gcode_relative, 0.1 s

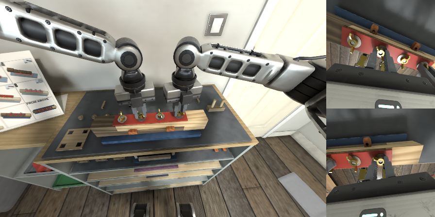R 404 -61 119, 0 -1 -100, 24 -97 1, 19. L 391 83 119, 0 0 -100, 24 -97 0, 18. Base. Head 0 45. Camera 121 0 419, 71 0 -71, 0 -100 0

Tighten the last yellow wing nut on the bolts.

T1 G91 G1 X0.0 Y-0.4 Z0.0 A0.2 B0.0 C-12.6 S0.0
T2 G91 G1 X0.0 Y0.0 Z0.0 A0.0 B0.0 C-12.5 S0.7
